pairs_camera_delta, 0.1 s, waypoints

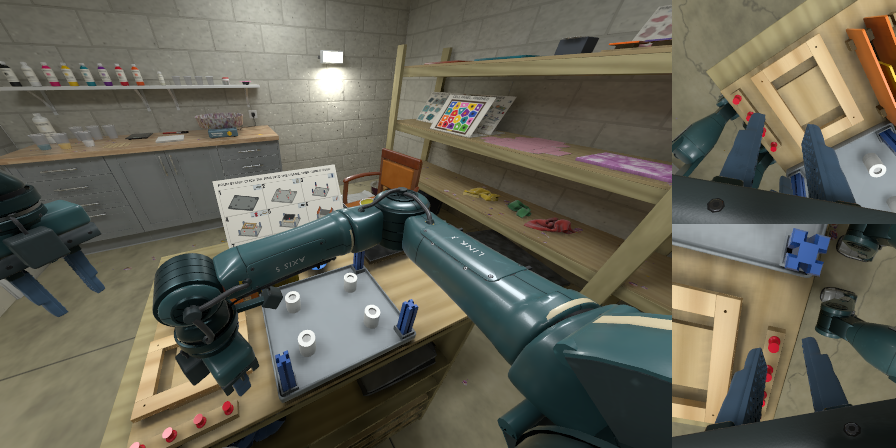R -161 246 361, 0 84 54, 77 35 -54, 30. L -365 99 314, 0 84 54, 37 -50 78, 32. Base. Head -23 33. Camera 536, 0 -84 -54

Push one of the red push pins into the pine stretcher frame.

R: position x=-40 y=+51 z=+11 rotation rx=+0.0 ry=-3.2 rz=-1.5 | L: position x=+26 y=-6 z=+10 rotation rx=+0.1 ry=-12.2 rz=-8.3 grip=-2 | base forward=+0 left=+0 turn_left=+0.0
